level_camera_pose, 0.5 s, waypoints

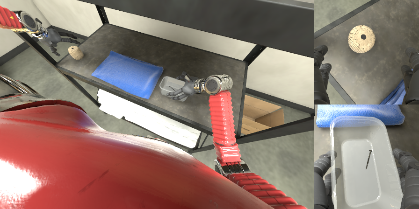R 106 498 358, -50 73 47, 51 -19 84, 96, tips 18 -59 150, 18 53 152, -18 61 150, -18 -58 151. L -562 439 630, -4 83 55, 88 -24 42, 126, tips 18 74 147, 18 -74 146, -18 -74 146, -18 74 146. Head 25 63. Camera 1427, 0 89 45, 100 0 0
R527624340450573547551481584096t500500500i500500500m500500500r500500500 L359610408496583555588476542126t500500500i500500500m500500500r500500500 E500500

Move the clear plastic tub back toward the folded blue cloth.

R523630339448573544547481586094t500500501i500499500m500492502r500506501
